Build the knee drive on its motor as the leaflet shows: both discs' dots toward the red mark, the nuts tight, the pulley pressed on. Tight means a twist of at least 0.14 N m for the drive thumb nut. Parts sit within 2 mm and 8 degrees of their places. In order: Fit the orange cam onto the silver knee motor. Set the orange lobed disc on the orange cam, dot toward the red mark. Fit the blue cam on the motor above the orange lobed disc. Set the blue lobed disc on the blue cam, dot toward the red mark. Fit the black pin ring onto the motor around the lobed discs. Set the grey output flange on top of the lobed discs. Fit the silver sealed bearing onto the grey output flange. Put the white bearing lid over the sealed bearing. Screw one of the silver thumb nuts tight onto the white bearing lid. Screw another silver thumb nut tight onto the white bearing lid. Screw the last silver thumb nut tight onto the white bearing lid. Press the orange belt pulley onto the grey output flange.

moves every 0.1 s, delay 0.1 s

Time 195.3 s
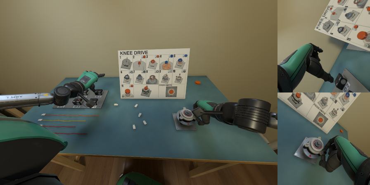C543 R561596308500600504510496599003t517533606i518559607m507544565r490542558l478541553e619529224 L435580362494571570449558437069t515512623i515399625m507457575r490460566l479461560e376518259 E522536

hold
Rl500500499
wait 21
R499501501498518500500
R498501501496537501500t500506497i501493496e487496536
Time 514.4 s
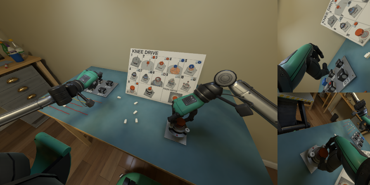C542 R539592301501600497401500489018t517524606i517568607m506545562r490543556l478542551e604567241 L435578362493571570449558436009t518470607i518436608m506456574r490460566l479461559e374547247 E522536

Rt499507498i502491497
hold
hold
hold
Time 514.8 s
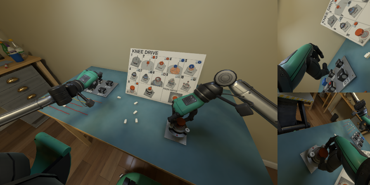C542 R539592301501600497401500489018t517524606i518568608m506545562r490543556l478542551e604566241 L435578362493571570449558436009t518470607i518436608m506456574r490460566l479461559e374547246 E522536

hold
R500500500500502500500
R500501500499508500500
R501501500499513500500
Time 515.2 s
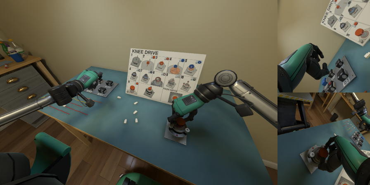C542 R539592301500600496400500491018t516524606i518568608m506545562r490543556l478542551e604567241 L435578362493571570449558436009t518470607i518436608m506456574r490460566l479461559e374547247 E522536

R501501500500515499500
R500501499501515499500
R500501500500516500500
R501501500500514500500
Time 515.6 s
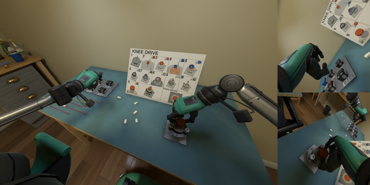C542 R539592301500600496401501513018t516524606i518568608m506545562r490543556l478542551e606567237 L435578362493571570449558436009t518470607i518436608m506456574r490460566l479461559e374547247 E522536

R501501500500508500500
hold
R500501500
hold
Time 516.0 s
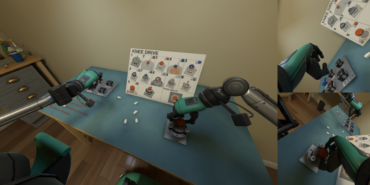C542 R539592301500600496403501523017t516524606i518568608m506545562r490543556l478542551e608567234 L435578362493571570449558436009t518470607i518436608m506456574r490460566l479461559e374547247 E522536

R500501500500502500500
R500501500500507500500
R501501500500512500500
R501501500500515500500
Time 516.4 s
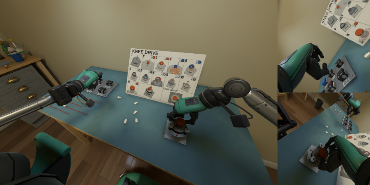C542 R539592301499600496404501527017t516524606i518568608m506545562r490543556l478542551e608567233 L435578362493571570449558436009t518470607i518436608m506456574r490460566l479461559e374547247 E522536

R501501500500516500500
R501501500500516500500
R501501500500513500500
R501501500500508500500t502507498
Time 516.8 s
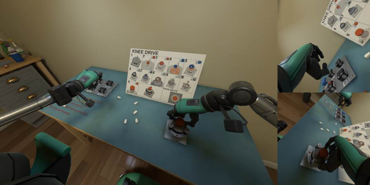C542 R539592301498600496413500550017t516524606i518568608m506545562r490543556l478542551e610567229 L435578362493571570449558436009t518470607i518436608m506456574r490460566l479461559e374547247 E522536

hold
hold
hold
R501501499500504499500
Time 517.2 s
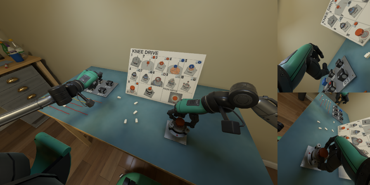C542 R539592301498600497416500554018t518524606i518568608m506545562r490543556l478542551e610567228 L435578362493571570449558436009t518470607i518436608m506456574r490460566l479461559e374547247 E522536

R501502499500510499500
R501501499500514500500
R501501499500516500500
R501501500500516500500
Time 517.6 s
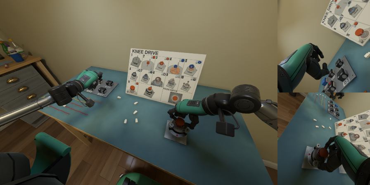C542 R539592301498600497425500566018t518524606i518568608m506545562r490543556l478542551e611567226 L435578362493571570449558436009t518470607i518436608m506456574r490460566l479461559e374547247 E522536

R501501500500515500500
R501501499500511500500
hold
hold
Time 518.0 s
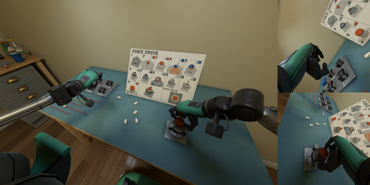C542 R539592301497600498438500578018t518524606i518568608m506545562r490543556l478542551e612567224 L435578362493571570449558436009t518470607i518436608m506456574r490460566l479461559e374547247 E522536

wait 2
R501501500
R501499500
R502499501500500501500
R503499502501500502500
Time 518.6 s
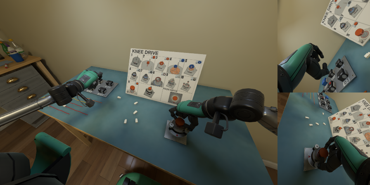C542 R539592301497600498439500579018t518524606i518568608m506545562r490543556l478542551e612567224 L435578362493571570449558436009t518470607i518436608m506456574r490460566l479461559e374547247 E522536

R503500501501500502500
R501502500
R500503500
R500504500
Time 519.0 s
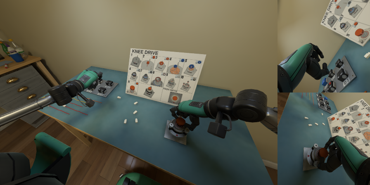C542 R540592301495600498439498579018t518524607i518568608m506545562r490543556l478542551e612567223 L435578362493571570449558436009t518470607i518436608m506456574r490460566l479461559e374547247 E522536

R500504500
R500499500
hold
hold
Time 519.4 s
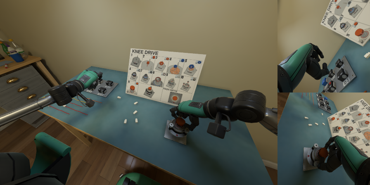C542 R540592302495600499439498579017t518524606i518568607m506545562r490543556l478542551e612567223 L435578362493571570449558436009t518470607i518436608m506456574r490460566l479461559e374547247 E522536

hold
hold
hold
hold
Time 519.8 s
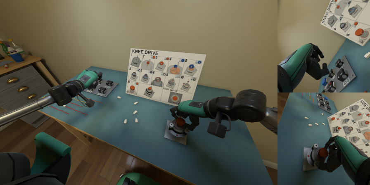C542 R540592301495600498439498579018t518524606i518568608m506545562r490543556l478542551e612567223 L435578362493571570449558436009t518470607i518436608m506456574r490460566l479461559e374547247 E522536

R500500500500502500500
R500501499500507500500
R500501499500513500500
R500501499500515500500
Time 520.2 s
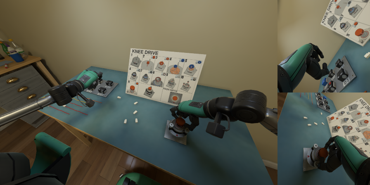C542 R540592301495600499442498582018t518524606i518568608m506545562r490543556l478542551e612568223 L435578362493571570449558436009t518470607i518436608m506456574r490460566l479461559e374547247 E522536

R500501499500515500500
R500501499500515500500
R500501500500514500500
R500501500500508500500
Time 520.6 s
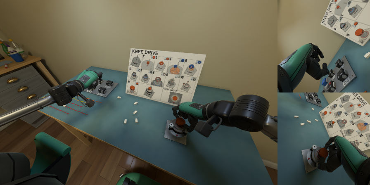C542 R540592301494600500461498592017t518524606i518568608m506545562r490543556l478542551e611569222 L435578362493571570449558436009t518470607i518436608m506456574r490460566l479461559e374547247 E522536

hold
hold
R500501500500502499500
R500501500500508499500
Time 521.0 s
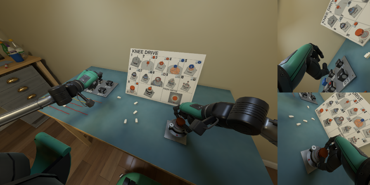C542 R540592301494600500468498595017t518524606i518568608m506545562r490543556l478542551e611569222 L435578362493571570449558436009t518470607i518436608m506456574r490460566l479461559e374547247 E522536

R500501499500513500500
R500501499500515500500
R500501500500515500500
R499500500500515499500t500506499i501490496
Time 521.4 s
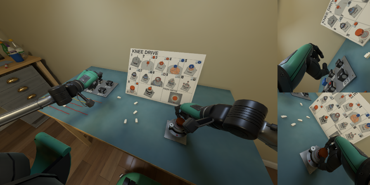C542 R540593301494600501484498599017t518524606i518568608m506545562r490543556l478542551e610571223 L435578362493571570449558436009t518470607i518436608m506456574r490460566l479461559e374547247 E522536

R499501499500514499500
hold
hold
R500501500500501500500
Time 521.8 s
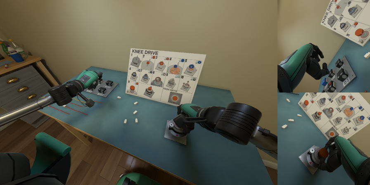C542 R540592301495600503501497600018t517524607i517568607m506545562r490543556l478542551e608573226 L435578362493571570449558436009t518470607i518436608m506456574r490460566l479461559e374547247 E522536

R500501500500505500500
R499501500499510500500
R499501499499514500500
R499501499500515499500
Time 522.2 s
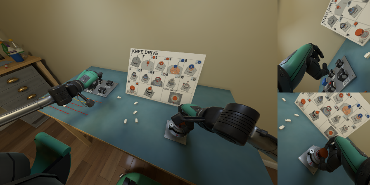C542 R540592301495600503509498600018t517524607i517568607m506545562r490543556l478542551e606574227 L435578362493571570449558436009t518470607i518436608m506456574r490460566l479461559e374547247 E522536

R499501499500516499500
R499501499500515499500
R499501500500511500500
R499501500
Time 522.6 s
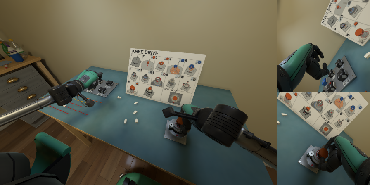C542 R541592301496600504531497595018t517524607i517568607m506545562r490543556l478542551e602577232 L435578362493571570449558436009t518470607i518436608m506456574r490460566l479461559e374547247 E522536

hold
R499501500499500499500
hold
hold
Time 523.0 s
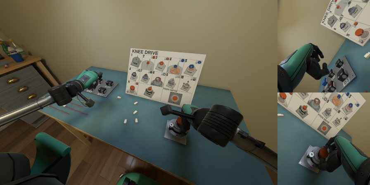C542 R540592301496600504535497594018t517524607i517568607m506545562r490543556l478542551e601577233 L435578362493571570449558436009t518470607i518436608m506456574r490460566l479461559e374547247 E522536

hold
hold
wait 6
R500499499
R499499499500500497500
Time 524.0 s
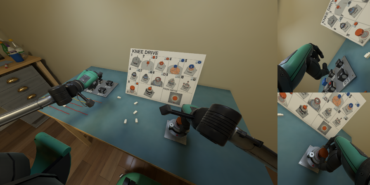C542 R540592301496600504535498594018t517524607i517568607m506545562r490543556l478542551e601577234 L435578362493571570449558436009t518470607i518436608m506456574r490460566l479461559e374547247 E522536

R499498499501500495500
R499499499501500495500t500508497
R499502499
R500504500
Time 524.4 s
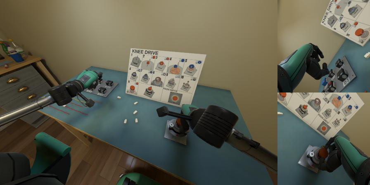C542 R540592300501600505535495594018t517524607i517568607m506545562r490543556l478542551e600577235 L435578362493571570449558436009t518470607i518436608m506456574r490460566l479461559e374547246 E522536

R500504500
R500500500
hold
hold
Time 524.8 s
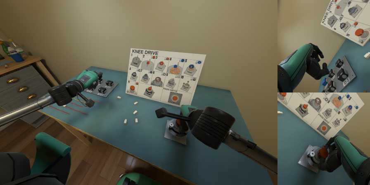C542 R540592300502600505535495594018t517524607i517568607m506545562r490543556l478542551e600577236 L435578362493571570449558436009t518470607i518436608m506456574r490460566l479461559e374547247 E522536

hold
hold
hold
hold
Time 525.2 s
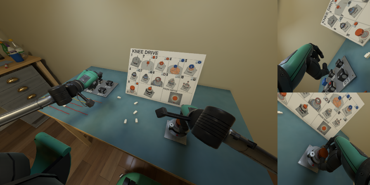C542 R540592300502600505535495594018t517524607i517568607m506545562r490543556l478542551e600577236 L435578362493571570449558436009t518470607i518436608m506456574r490460566l479461559e374547247 E522536

hold
R500501499
hold
R501501499
R501501500
hold
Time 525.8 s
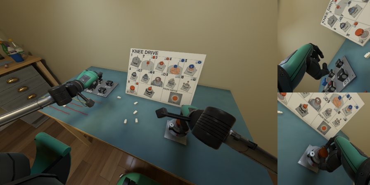C542 R540593300502600505535495594016t517525606i518567607m506545562r490543556l478542551e600577235 L435578362493571570449558436009t518470607i518436608m506456574r490460566l479461559e374547247 E522536

hold
hold
R500502500t501506498i501491497
R500503500t501503499i501494499
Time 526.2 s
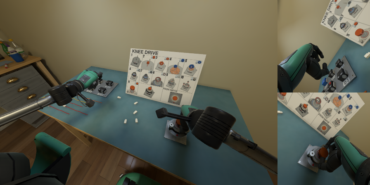C542 R540593300502600505535495594016t517525607i517567607m506545562r490543556l478542551e600577235 L435578362493571570449558436009t518470607i518436608m506456574r490460566l478461559e374547247 E522536

R499503500m500500501
R499504500r500500501l500499501
R499504500t500503499
R500504500i501494497
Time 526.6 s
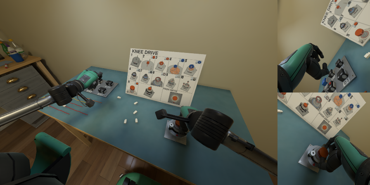C542 R540594300502600505535495594016t517526607i518567608m506545563r490543556l478542551e600578235 L435578362493571570449558436009t518470607i518436608m506456574r490460566l479461559e374547247 E522536

Rt500504498i501492497
R500499501t500505498i501490496
Ri501491497r500500499
R499500501m500500499l500501499
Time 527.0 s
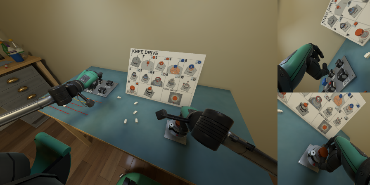C542 R540594300502600505535495594017t517525606i517568608m506545563r490543557l478541552e600578234 L435578362493571570449558436009t518470607i518436608m506456574r490460566l479461559e374547247 E522536

Ri502491497
hold
hold
R500500501500501500500
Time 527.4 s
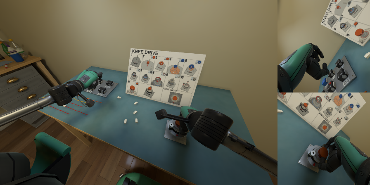C542 R540594300502600505535495594017t516525606i518568608m506545563r490543556l478542551e600578234 L435578362493571570449558436009t518470607i518436608m506456574r490460566l479461559e374547247 E522536

R500499500500503500500t502506498i501490496
R499499500500508500500
R499500500500514500500
R498500500500517500500t501505498i502491497e496488521
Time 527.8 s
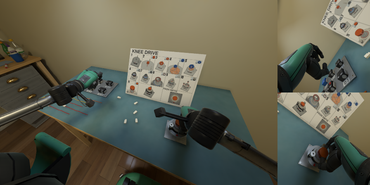C542 R540594300502600504543495590017t517525606i517568608m506545562r490543556l478542551e599579236 L435578362493571570449558436009t518470607i518436608m506456574r490460566l479461559e374547247 E522536

R497500500500517500500t501506498e510455533
R498500500500519499500i501491497e514430541
R500500499499523499500t505505499e505426540
R500500499499524500500e494437534
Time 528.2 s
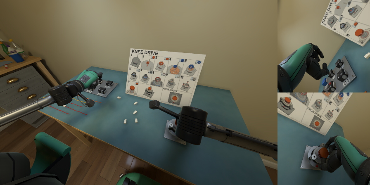C542 R539595300503600505565494576016t512525606i518568608m506545562r490543556l478542551e601563247 L435578362493571570449558436009t518470607i518436608m506456574r490460566l479461559e374547247 E522536

R500499500499517500500e492461521
R499499501e494478511
R499499502500494500500e503478501
R499499502500482500500e511477492
